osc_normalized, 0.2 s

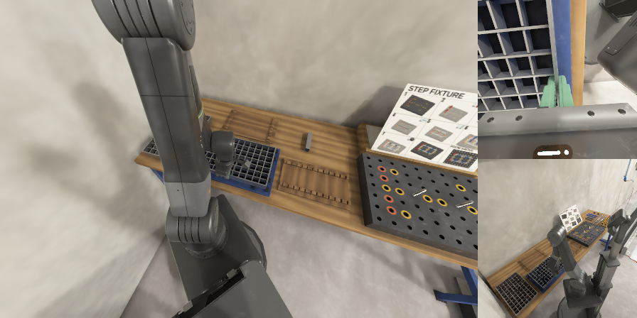R 228 -183 28, 1 1 -100, -64 76 0, 4. Base. Head -32 54. Camera -108 -39 659, 50 -31 -81, -52 -85 0

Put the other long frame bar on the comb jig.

[0.003, -0.003, -0.018, 0.000, 0.000, 0.000, 1.00, 0.000, 0.000, 0.000, 0.000, 0.000]
